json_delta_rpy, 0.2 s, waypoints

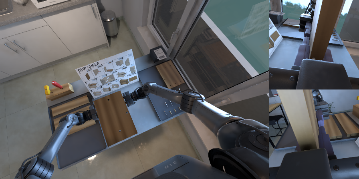R 413 35 179, 1 100 0, 100 -1 1, 20. L 413 78 182, -1 -100 1, -100 1 -1, 20. Base. Camera 209 -21 964, 30 -13 -94, -40 -92 0

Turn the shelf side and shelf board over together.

{"right": {"position": {"x": 0.0, "y": -0.3, "z": -0.2}, "rotation": {"roll": 0.0, "pitch": 0.4, "yaw": -0.3}, "grip": 0.00}, "left": {"position": {"x": -0.4, "y": 0.6, "z": -0.6}, "rotation": {"roll": 0.2, "pitch": 0.2, "yaw": 0.1}, "grip": 0.00}, "base": {"forward": 0.3, "left": 0.0, "turn_left": 0.0}}
